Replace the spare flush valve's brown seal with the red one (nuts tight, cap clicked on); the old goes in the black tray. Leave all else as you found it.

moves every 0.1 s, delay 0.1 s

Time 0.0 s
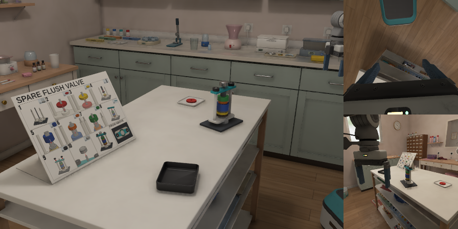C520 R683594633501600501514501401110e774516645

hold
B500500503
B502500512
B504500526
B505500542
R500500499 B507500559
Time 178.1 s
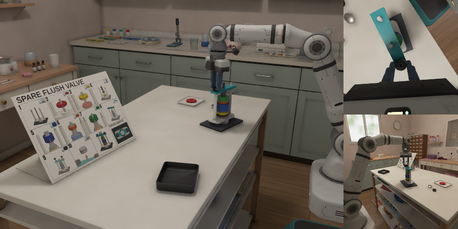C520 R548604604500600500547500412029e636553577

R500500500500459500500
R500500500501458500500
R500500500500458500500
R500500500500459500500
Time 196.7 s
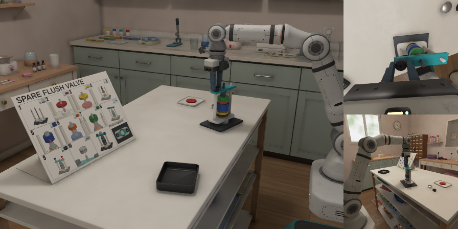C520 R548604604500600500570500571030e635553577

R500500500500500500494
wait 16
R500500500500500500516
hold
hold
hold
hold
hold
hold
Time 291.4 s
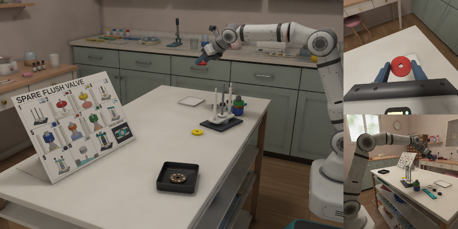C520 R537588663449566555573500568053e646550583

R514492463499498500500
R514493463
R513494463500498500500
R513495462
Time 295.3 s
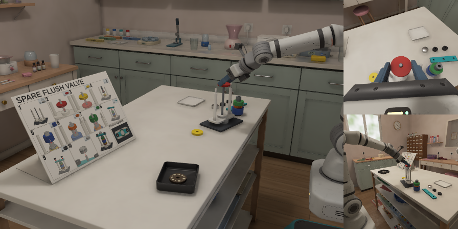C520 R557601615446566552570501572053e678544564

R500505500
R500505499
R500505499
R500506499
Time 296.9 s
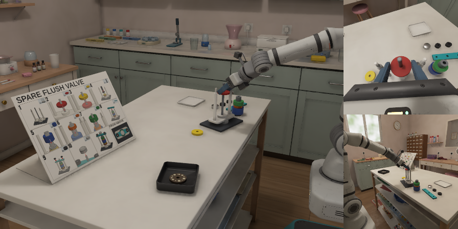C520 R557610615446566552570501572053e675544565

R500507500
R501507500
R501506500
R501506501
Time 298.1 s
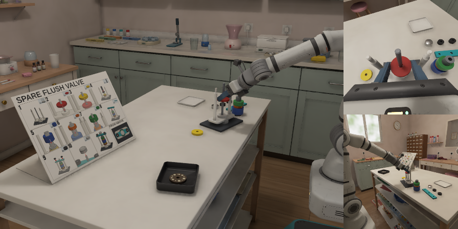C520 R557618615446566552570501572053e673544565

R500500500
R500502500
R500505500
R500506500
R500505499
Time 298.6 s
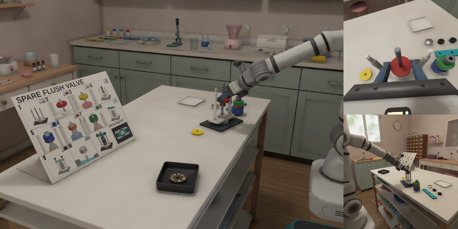C520 R557619615446566552570501572053e672544565

R500505499
R500505499
R500498500
hold
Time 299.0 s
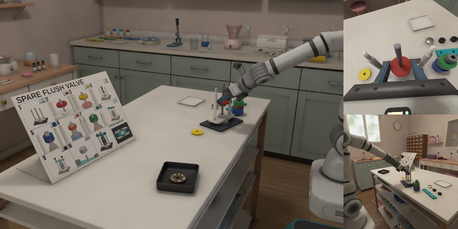C520 R557621614446566552570501572053e672544566

hold
hold
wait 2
R500501499
R501503500
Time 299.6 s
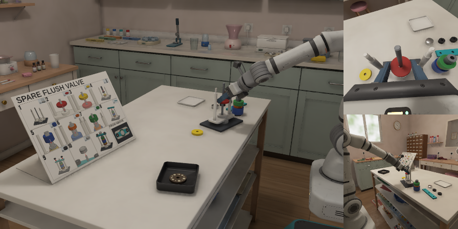C520 R557620614446566552570501572053e672544566

R501505500
R501506500
R501506500
R500507500
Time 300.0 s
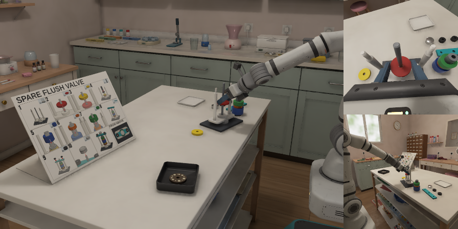C520 R557622615446566552570501572053e671544566

R500506500
R500505500
R500505500
R499506500
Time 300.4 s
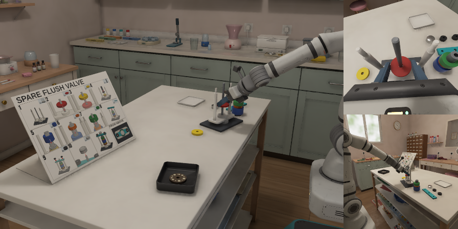C520 R557624615446566552570501572053e670544566

R499506500
R500505500
R501505501
R501506501
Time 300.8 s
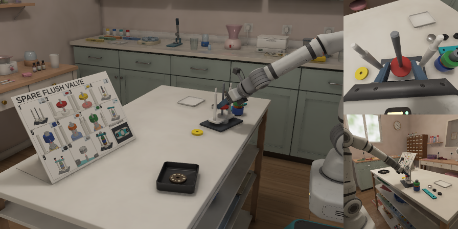C520 R557627615446566552570501572053e669544566

R500506501
R500506500
R500505500
R500505500
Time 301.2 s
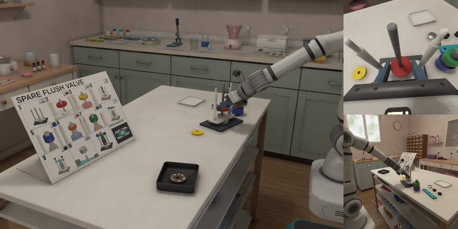C520 R557630615446566552570501572053e668544567

R500506500
R500506500
R500506500
R501506499
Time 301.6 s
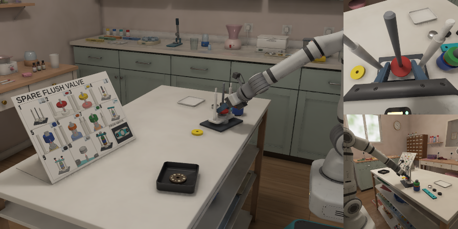C520 R557632615446566552570501572053e666544567

R501505499
R500503500
hold
hold
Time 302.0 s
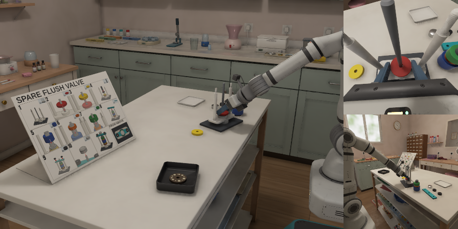C520 R557634615446566552570501572053e665544567

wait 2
R501500500
R501501500
R501502500
hold
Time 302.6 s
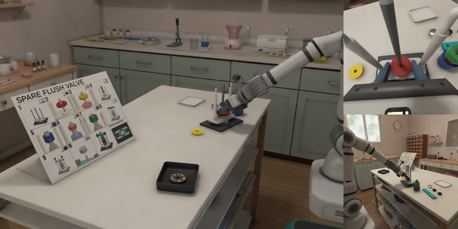C520 R557634615446566552570501572053e665544567

R501502500
R500502500
R500503500
R500503500
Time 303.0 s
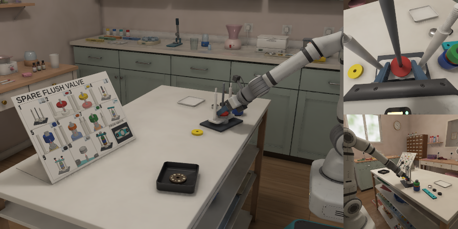C520 R557635615446566552570501572053e665544567

R500502500
R500502500
R500503500
R500500500
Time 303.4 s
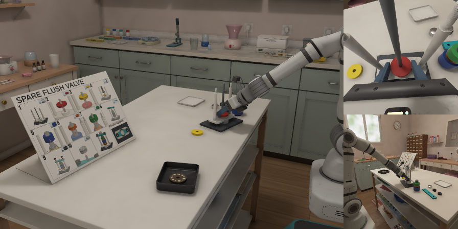C520 R557635615446566552570501572053e664545567

hold
hold
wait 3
R500500500500500500515
R500500500500500500507
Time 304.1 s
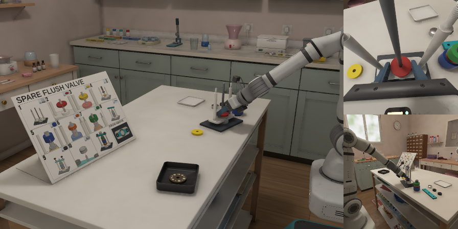C520 R557635615446566552570501572053e664545567

hold
hold
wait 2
R504495497
R509491493
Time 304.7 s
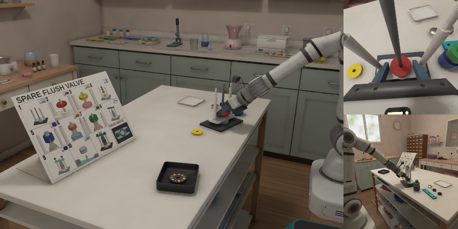C520 R557635615446566552570501572060e664545567

R511488490
R510489490
R508489489
R506488487
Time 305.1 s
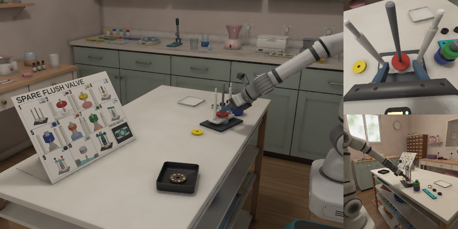C520 R561631611446566552570501572060e671544566

R502487483
R497485479
R490489476
R483494475
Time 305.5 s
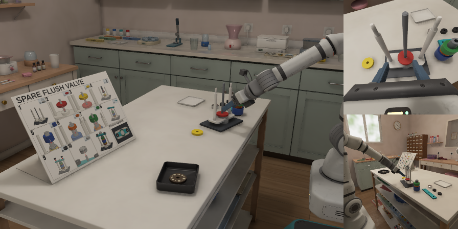C520 R562625603446566552570501572060e676544565

R478500477
R476502479
R475505480
R473506481
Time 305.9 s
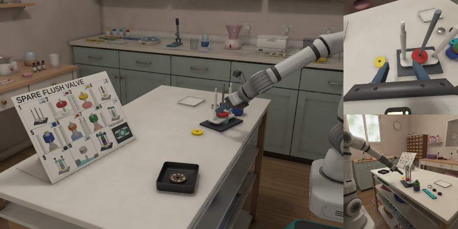C520 R552625593446566552570500572060e668544564

R473507483
R473509486
R474513489
R473516492
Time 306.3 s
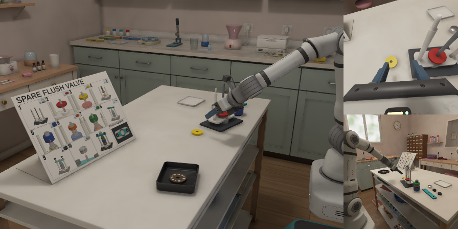C520 R541628587446566552570500572060e656546563

R474518496
R477519499
R482518502
R487517504
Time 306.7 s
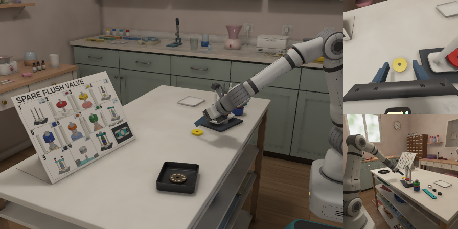C520 R531636586446566552570500572060e644549562

R492513505
R495510505
R497506504
hold
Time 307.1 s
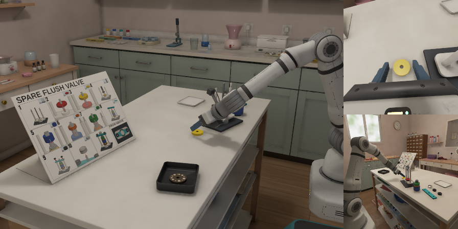C520 R528641587446566552570501572060e637552562

hold
R501499499
hold
hold
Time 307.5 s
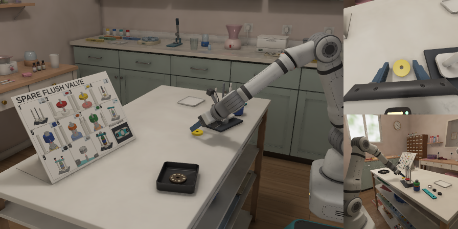C520 R527642588446566552570501572060e637552562

R500501501
R499503502
R498505502
R498505502
R499505502
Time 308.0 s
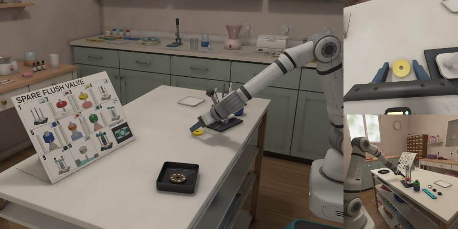C520 R527643588446566552570501572060e636552562

R500505502
R500505502
R500505501
R500504500
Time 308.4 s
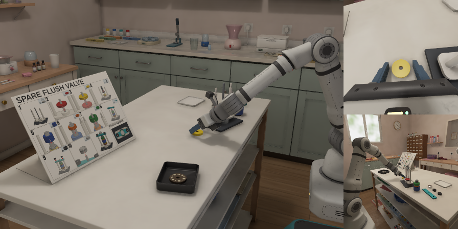C520 R527645589446566552570501572060e635553562

R499503499
hold
R500500500
hold
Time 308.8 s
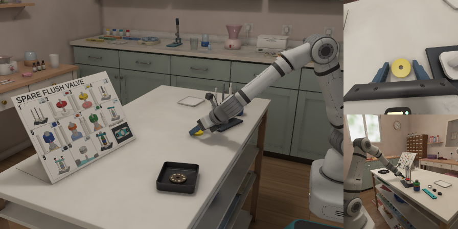C520 R526646589446566552570501572060e634553562

hold
R500500500500500500460
R500500500500500500460
R500500500500500500460
R500500500500500500460
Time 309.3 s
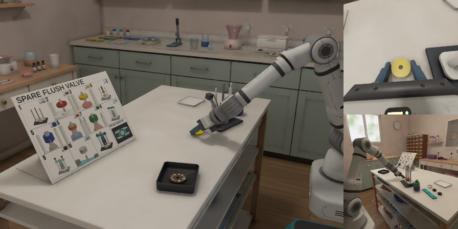C520 R527646589446566552570501572050e634553562

R500500500500500500490
R500500500500500500490
R500500500500500500490
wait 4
R500496500
R501492500
R501489500
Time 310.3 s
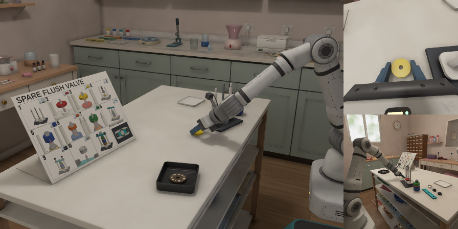C520 R526646589446566552570501572049e634553562

R500488500
R500486501
R501482501
R501475500
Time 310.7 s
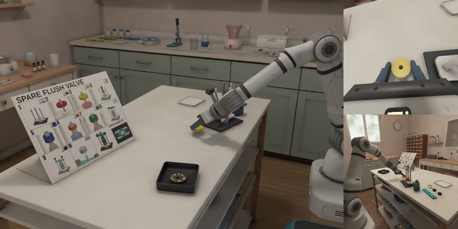C520 R527640589446566552570501572049e637552562

R500469500
R500464501
R501461502
R503460502
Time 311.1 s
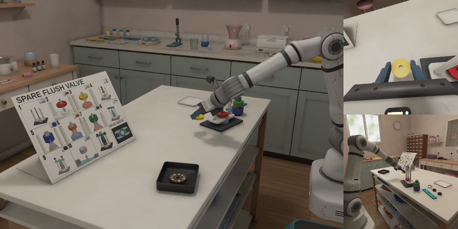C520 R527627589446566552570501572049e642550563

R504460502
R506460504
R509460507
R510460509
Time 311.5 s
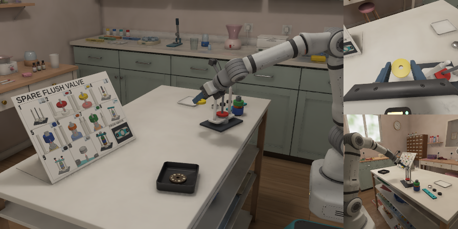C520 R529610591446566552570501572049e649548563

R509462510
R511466513
R516469517
R522472520
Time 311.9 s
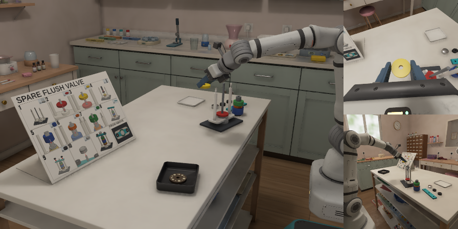C520 R534595595446566552570501572049e656546564

R526476522
R528484524
R528490526
R528493527
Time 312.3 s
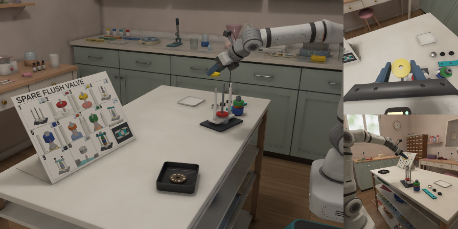C520 R545586605446566552569501572049e667544565

R528496526
R522506520
R515517514
R507523507
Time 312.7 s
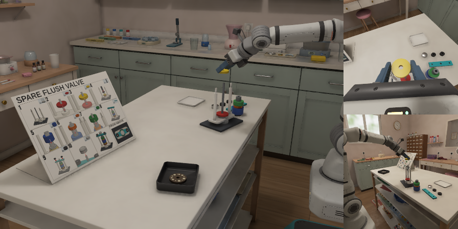C520 R555587614446566552569501572049e676544565

R504522503
R501518500
R501514500
R500508499
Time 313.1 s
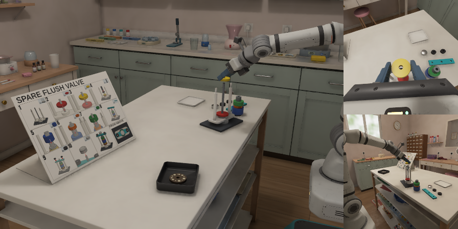C520 R556596616446566552570501572049e677544564

hold
hold
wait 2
R500502501
R500503501
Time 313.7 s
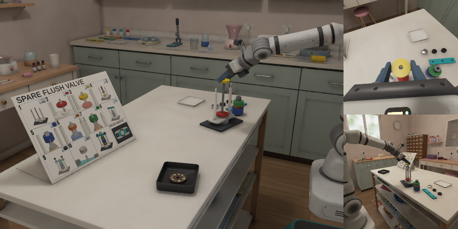C520 R556597616446566552570501572049e677544564

R501504500
R501504500
R500504500
R499505500
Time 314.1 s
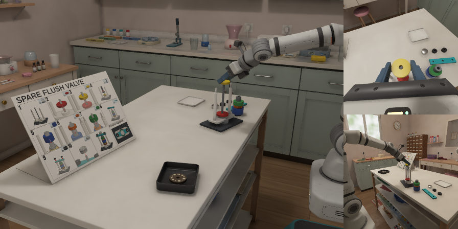C520 R556598616446566552569501572049e677544564

R500506500
R500504500
R500503500
R500504500
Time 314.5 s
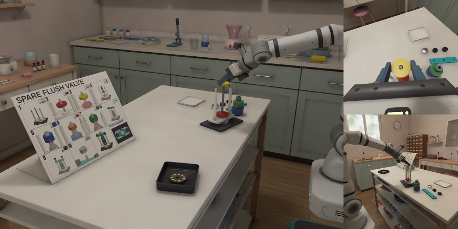C520 R556601616446566552570501572049e677544565

R500505499
R500506499
R500506500
R500506501
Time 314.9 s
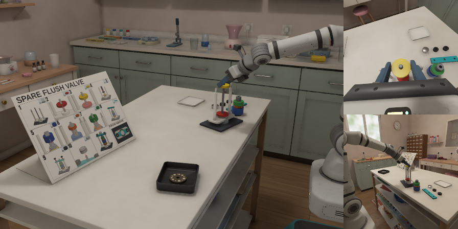C520 R556603616446566552570501572049e676544565

R500506500
R500506500
R500506500
R500506500
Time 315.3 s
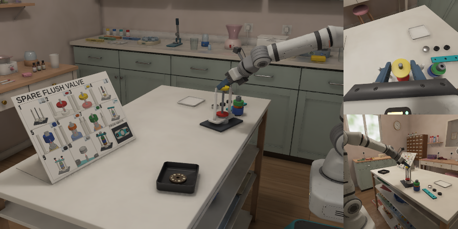C520 R556605616446566552570501572049e676544565

R500506500
R500505500
R500505500
R500505500
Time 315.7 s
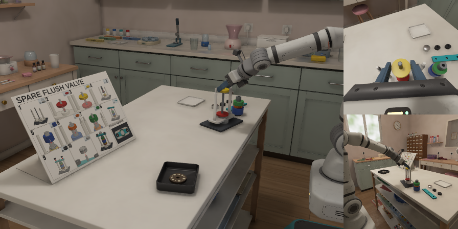C520 R556608616446566552570501572049e675544565

R500505501
R500505501
R500505500
R500506500
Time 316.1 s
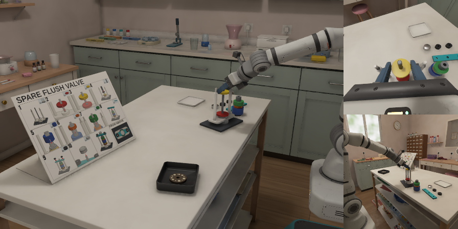C520 R556610616446566552570501572049e674544565

R500506500
R500506500
R500506500
R500506500
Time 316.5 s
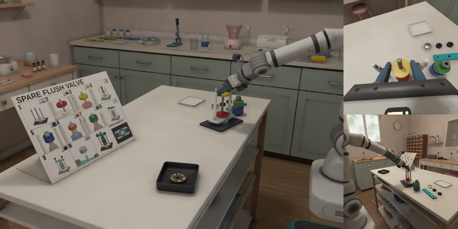C520 R556613616446566552570501572049e673544565

R500505500
R500505500
R500506499
R500506499
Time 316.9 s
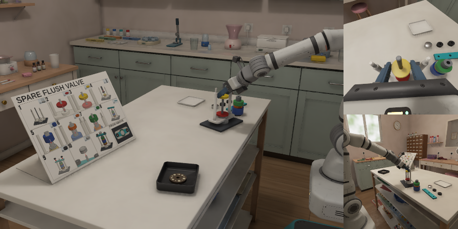C520 R556615616446566552570501572049e673544565

R500505499
R500504500
R500505500
R500506500
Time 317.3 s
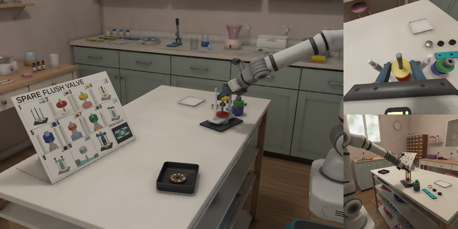C520 R556617616446566552570501572049e672544566

R500506500
R500506500
R501506500
R501506500
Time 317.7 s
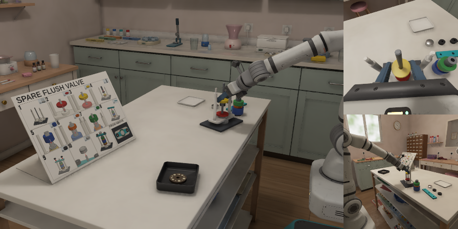C520 R556620616446566552570501572049e671544566

R500505501
R500505501
R500505501
R500506500
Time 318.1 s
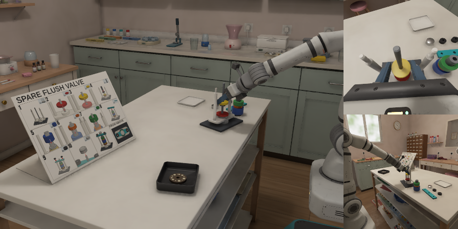C520 R556622616446566552570501572049e670544566

R499506500
R499506500
R500505500
R500506500
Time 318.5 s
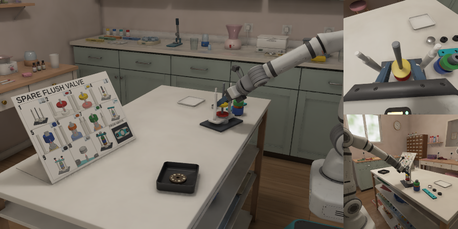C520 R556625616446566552570501572049e669544566

R501506500
R501506500
R501505500
R500505500
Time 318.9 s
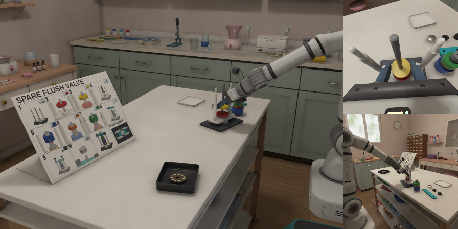C520 R556627616446566552570501572049e668544567

R500505500
R500505500
R500505500
R500505500
